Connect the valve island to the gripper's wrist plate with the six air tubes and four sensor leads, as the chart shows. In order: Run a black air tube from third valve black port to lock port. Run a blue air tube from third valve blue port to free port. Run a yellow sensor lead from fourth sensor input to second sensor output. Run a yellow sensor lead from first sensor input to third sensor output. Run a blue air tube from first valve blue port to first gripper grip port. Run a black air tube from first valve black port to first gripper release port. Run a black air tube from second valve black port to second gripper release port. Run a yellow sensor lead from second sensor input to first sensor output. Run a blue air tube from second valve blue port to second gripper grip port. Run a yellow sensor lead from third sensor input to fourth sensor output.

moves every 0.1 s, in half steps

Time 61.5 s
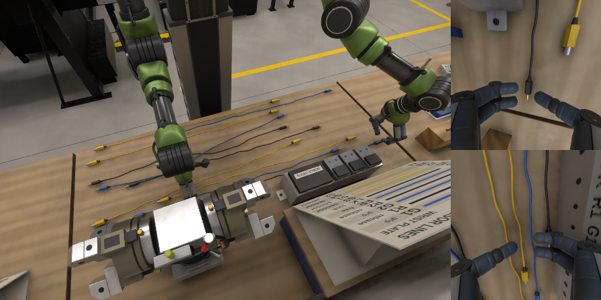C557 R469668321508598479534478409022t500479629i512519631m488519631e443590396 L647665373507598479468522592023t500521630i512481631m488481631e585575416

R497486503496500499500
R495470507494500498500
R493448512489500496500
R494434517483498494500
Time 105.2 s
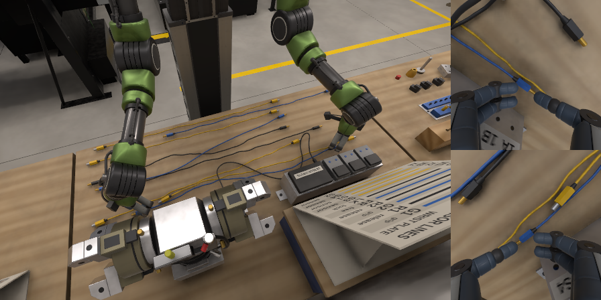C557 R429667305506600495596493472022t500480629i512519631m488519631e440588387 L604668368500600493553506585022t500520629i512481631m488481631e553589430

R504496506499542491500 L495498502493456506500
R504498506499542491500 L492498504493454506500
R504498506497544490500 L492498504492454505500
R504498506497544490500 L492498504492456504500
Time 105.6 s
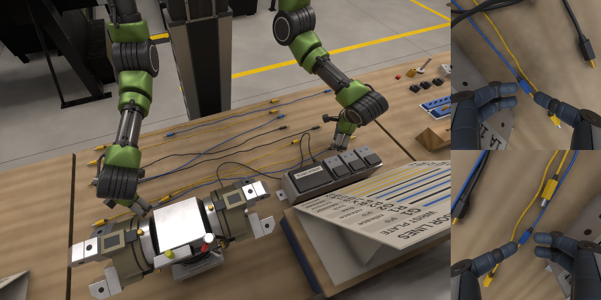C557 R430667305509599491584488448022t500480629i512519631m488519631e439588385 L603667368499599488527511596022t500520629i512481631m488481631e554588429

R504500506496542492500 L493498502492456504500
R504500506496542492500 L495500502492456504500
R504502506496542492500 L496500500492454504500
R504502506495542492500 L494500500492456504500
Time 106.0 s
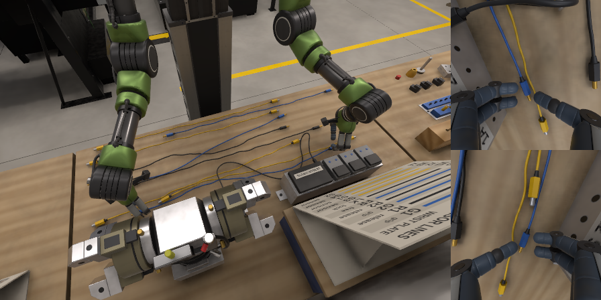C557 R431667306511598486567483428022t500480629i512519631m488519631e438588385 L602668368502599484500516599022t500520629i512481631m488481631e555588429

R504504506496538494500 L494500500491456501500
R504504506496530494500 L494502500491456501500
R502502505497520497500 L496502500493460502500
R500502504499512497500 L496504500494468500500
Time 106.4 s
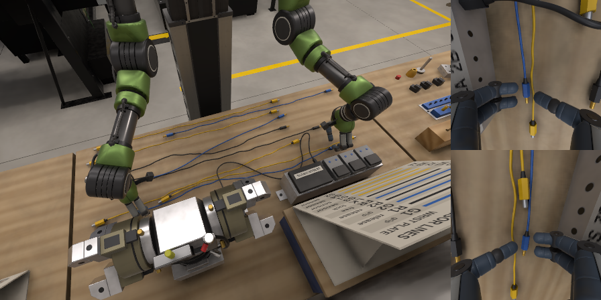C557 R432668307511598482554479418022t500480629i512519631m488519631e438588386 L602668367506598480475520595022t500520629i512481631m488481631e554588430

L496504500496478500500
hold
L500500500497494501500
L500500500500498500500
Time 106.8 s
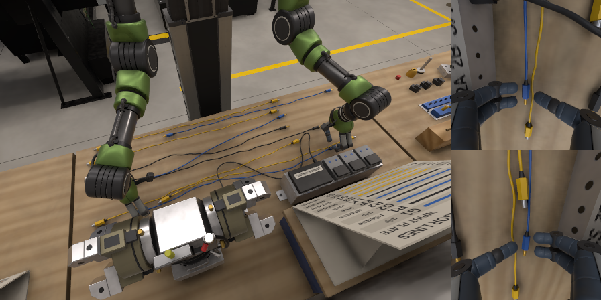C557 R432668307511598482552479417022t500480629i512519631m488519631e438588386 L601668367507598479468522592022t500520629i512481631m488481631e554589431

L499500502
hold
hold
hold
R499508502498508499500t500496500i500504500m500504500 L500508500500498500500
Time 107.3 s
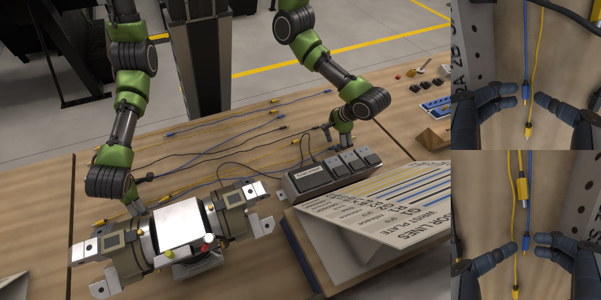C557 R432668307511598482552479417022t500480629i512519631m488519631e438588386 L601669367507598480467522592022t500520629i512481631m488481631e554589431

R499516502498516499500t500494500i500506500m500507500 L501516498
R499522502500520500500t500494500i500506500 L501522496500496500500
R500520500500520500500 L501522496500496500500
R501518503500520500500 L501518496498494499500
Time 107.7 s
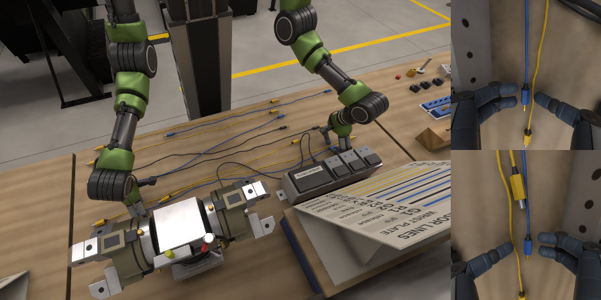C557 R432672306509598481542479412034t500474629i512525631m488525631e438588384 L601673366508598480465522591022t500520629i512481631m488481631e555588429

R499514502500520500500 L499514497
R499510502500514500500 L500510500
R500510500t500503501i500495500m500495500 L500510500t500497501i500504500m500504500
R503510497t500504501 L501510498i500505500m500505500
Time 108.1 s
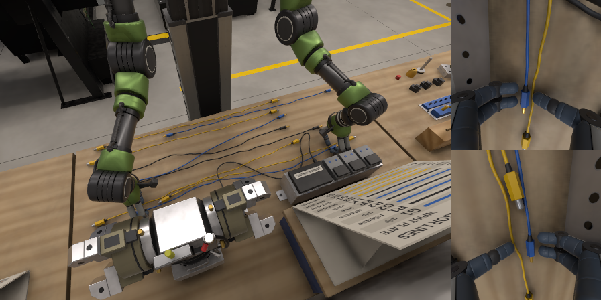C557 R431673307507598480535479409030t500476628i512524631m488524631e437587383 L601674366508598480464522591018t500517627i512482631m488482631e556588428

R505510493i500495500m500495500 Lt500498502i500505500m500505500
R506510489t500503502i500495500m500495500 Lt500498502i500505500m500505500
R505508491t500503502i500495500m500495500 Lt500498502i500505500m500505500
R505506493i500495500m500495500 Lt500498503i500505500m500505500
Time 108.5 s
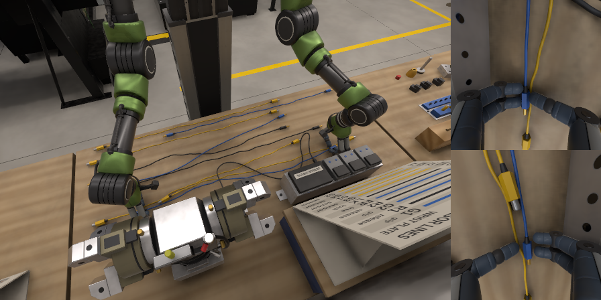C557 R432674306507598480535479409017t500483627i512518631m488518631e437587382 L602674366508598480464522591007t500512627i512488631m488488631e556588428

Rt500502503i500495500m500495500 L498506499t500503503i500505500m500500499
Rt500502503i500495500m500495500 Lt500500501i500502499m500503499
Rt500502502i500495500m500495500 Lt500498500i500503498m500504498
R501506498t500503502i500495500m500494500 L499508502t500498500
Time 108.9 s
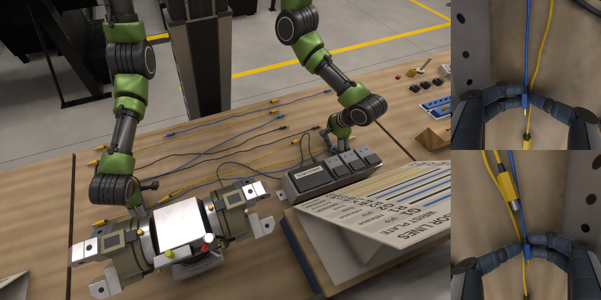C557 R432674305507598480535479409008t500487628i512512631m488513631e438587381 L602674366508597479464522591006t500512627i512489631m488488631e556588428

Rt500503502i500495500m500500499
Rt500498502i500495500
Rt500499501i500499499m500498499
R500504500t500501499i500497497m500494498 L499504502
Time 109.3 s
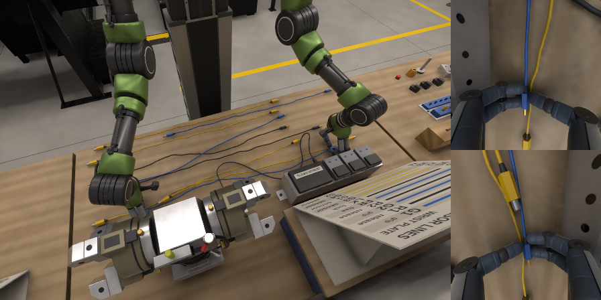C557 R432674305507598480535479409006t500488628i512510631m488513631e438587381 L602674366508597479464522591006t500512627i512489631m488488631e556588428

R500500500i500498498 L499502502
R500496500t500502500 L499500502
R501492503 L497496501
R500486504 L497490503
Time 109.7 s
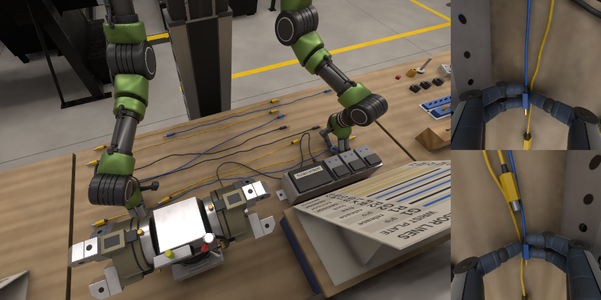C557 R432673305507598480535479409005t500488629i512509630m488511630e438587382 L602674366508598480464522591006t500513628i512490631m488489631e556588428

R500482506i500498499 L496484505
R500480506 L498478506
R500480506t500503499 L498478506t500498499i500502499m500503499
R499484504i500497499m500497499 L499484504t500497499i500503499
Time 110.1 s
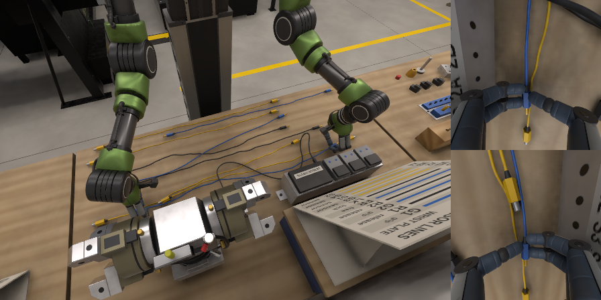C557 R432670306507598480535479409004t500488629i512509630m488510630e438587384 L601670366508597479464522591005t500512628i512491630m488490630e555588430

R499488502t500504498 L499490502m500504498
Rt500505497i500496498m500496498 Lt500496498i500504498
Rm500495498 Lt500495498m500505498
Rt500505497i500495497m500494497 Lt500495497i500505497m500505497
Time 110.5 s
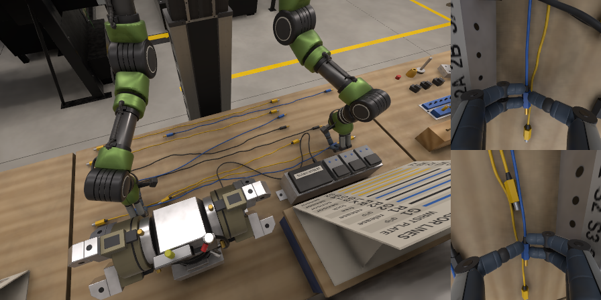C557 R432669306507598480535479409003t500489628i512509630m488510631e438588384 L601670366508597479464522591004t500511628i512491630m488490631e555588430

Rt500505497 Lt500495497m500506497
Rt500506497i500494497 Lt500494497i500506497
R500498504m500493496 L498498506m500507496
R499490519498496499500 L492488516500504500500t500494497i500507496
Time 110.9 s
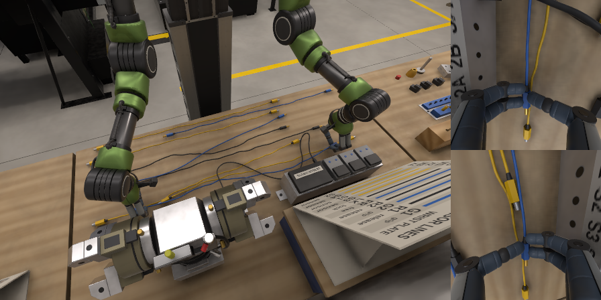C557 R432669306507598480535479409002t500489628i512508631m488510631e438588384 L601670366508597479464522591003t500510627i512491631m488490631e555588430

R501478537498488499500t500507497i500493496m500492496 L484478530500510500500
R508460558498478499500 L474460546498522499500t500493497m500508495
R520444573498466499500t500508496i500492495m500492495 L466444556496536499500
R535434579497454497500 L460434556494550498500t500492496i500508495m500509494
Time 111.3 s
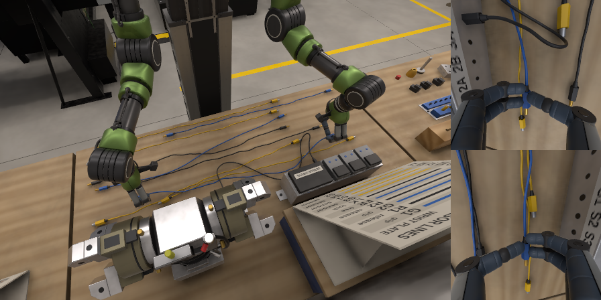C557 R435662316511597480548477415002t500490628i512508631m488510631e438590395 L596662374505597477478524595002t500510627i512491631m488490631e549590438

R546432577497444497500t500509495i500491494m500490494 L459432547493558497500
R559436565498440495500 L463436531494564500500i500510494m500510493
R566444552498436495500 L467444515497566501500
R570454541498436495500t500509495i500489494m500489493 L471454502497568501500t500491495m500511493
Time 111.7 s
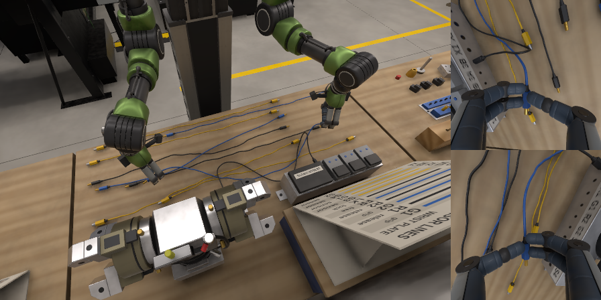C557 R445651327520597484575474439002t500490627i512508631m488510631e439591410 L590651379496596473516527595002t500510627i512491631m488490631e542591448

R573464533498436495500 L474464495497568501500
R576474526498436495500 L476474489495566502500
R578482518498436493500 L478482483495566502500i500511493m500512493
R581492513498436493500 L481492476495566502500
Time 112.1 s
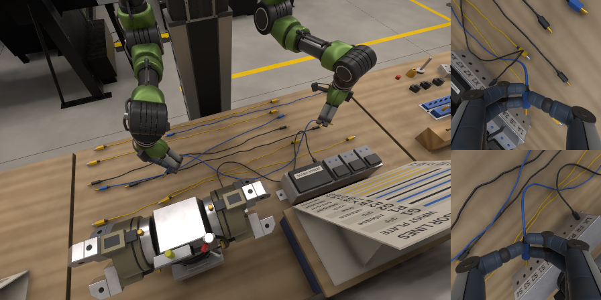C557 R459647331528596493592471472001t500490627i512508631m488510631e437591414 L585647377484595475552530580002t500510627i512491631m488490631e541591450

R583502505500436494500 L484502468495566502500
R584516497500436494500i500489492m500488492 L487514461497566503500
R587526490500436494500 L489526455496566505500
R591544480501438492500 L493544444496566505500
